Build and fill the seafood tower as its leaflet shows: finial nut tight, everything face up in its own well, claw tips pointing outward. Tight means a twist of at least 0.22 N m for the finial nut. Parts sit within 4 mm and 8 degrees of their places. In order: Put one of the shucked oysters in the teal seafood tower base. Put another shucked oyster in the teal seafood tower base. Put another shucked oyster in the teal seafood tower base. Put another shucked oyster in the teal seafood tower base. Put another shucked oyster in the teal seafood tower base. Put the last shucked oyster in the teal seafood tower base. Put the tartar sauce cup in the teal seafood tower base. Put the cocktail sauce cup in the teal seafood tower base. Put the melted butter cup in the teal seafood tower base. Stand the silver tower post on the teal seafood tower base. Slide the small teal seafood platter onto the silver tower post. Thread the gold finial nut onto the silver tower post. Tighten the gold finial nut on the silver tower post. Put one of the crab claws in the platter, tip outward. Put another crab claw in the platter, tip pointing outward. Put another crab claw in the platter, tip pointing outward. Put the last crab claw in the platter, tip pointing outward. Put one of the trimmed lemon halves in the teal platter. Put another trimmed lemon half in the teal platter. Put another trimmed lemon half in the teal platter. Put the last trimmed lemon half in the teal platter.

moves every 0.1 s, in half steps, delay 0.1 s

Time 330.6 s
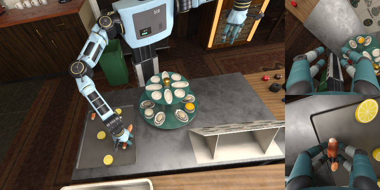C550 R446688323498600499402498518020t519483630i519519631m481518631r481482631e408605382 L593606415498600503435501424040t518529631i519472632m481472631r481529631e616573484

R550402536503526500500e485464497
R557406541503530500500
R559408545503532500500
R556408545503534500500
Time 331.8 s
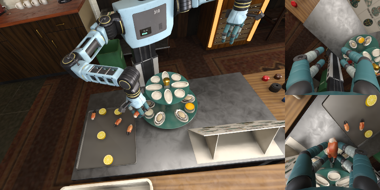C550 R475642344499600501425499566020t519483630i519519631m481518631r481482631e407592379 L593606415498600503435501424040t518529631i519472632m481472631r481529631e616573484

R581452566500538500500
R584462568503538500500e560492475
R586470572503538500500
R585478574501538498500
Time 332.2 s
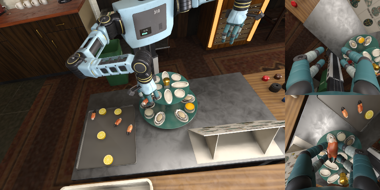C550 R489634354499600501441499581020t519483630i519519631m481518631r481482631e415591375 L593606415498600503435501424040t518529631i519472632m481472631r481529631e616573484

R584486575501538498500
R584492575501540498500
R584496575501540498500
R585498574500538500500
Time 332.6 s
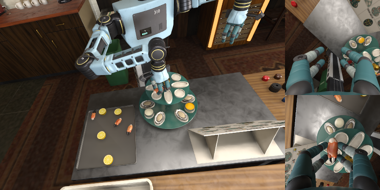C550 R503632367499600501461499592020t519483630i519519631m481518631r481482631e427590372 L593606415498600503435501424040t518529631i519472632m481472631r481529631e616573484

R586502575500538500500e588492495
R587504578500538500500t500509497i500484494e590482499
R587508578501538498500
R582516574501538498500
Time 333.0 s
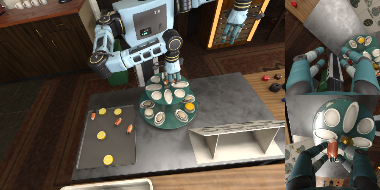C550 R519632379499600501483499598020t519483630i519519631m481518631r481482631e442589370 L593606415498600503435501424040t518529631i519472632m481472631r481529631e616573484

R563534556501530498500
R542552538500520497500
R520558520
R507554507
